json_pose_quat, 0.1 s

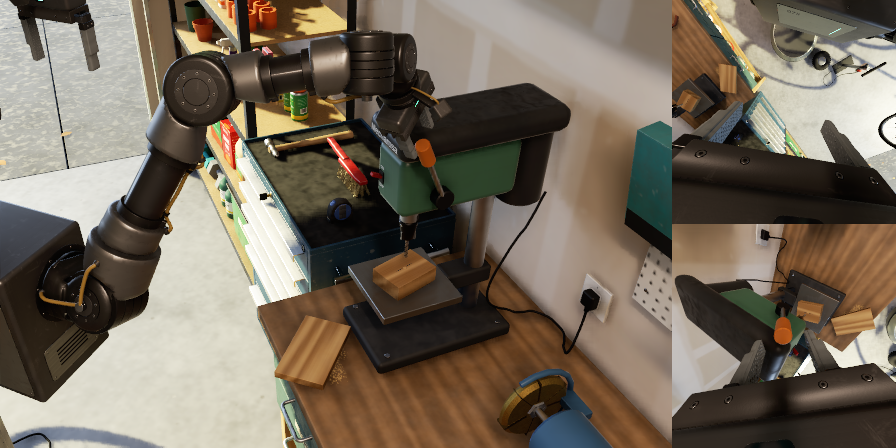R 477 -647 632, 50 -15 -85, -84 16 -52, 56. L 312 -48 745, 0 0 -100, 0 100 0, 110. Camera -540 -912 1187, 75 31 -58, 38 -92 0
{"right": {"position": [0.477, -0.647, 0.632], "rotation": [0.154, -0.608, 0.746, -0.223], "gripper": 0.056}, "left": {"position": [0.312, -0.048, 0.745], "rotation": [0.000, 0.000, 1.000, 0.000], "gripper": 0.110}}

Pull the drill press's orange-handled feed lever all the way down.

{"right": {"position": [0.492, -0.651, 0.607]}, "left": {"position": [0.313, -0.047, 0.744]}}
